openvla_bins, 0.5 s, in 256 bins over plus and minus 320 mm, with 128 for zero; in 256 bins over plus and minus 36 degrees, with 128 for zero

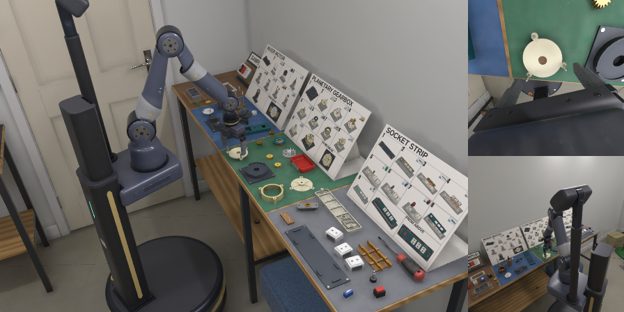R 0 -36 1927, 8 83 56, 69 35 -63, 106. Base. Camera 1088, -8 -83 -55

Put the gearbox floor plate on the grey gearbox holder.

129 134 132 128 128 128 246 128 128 128
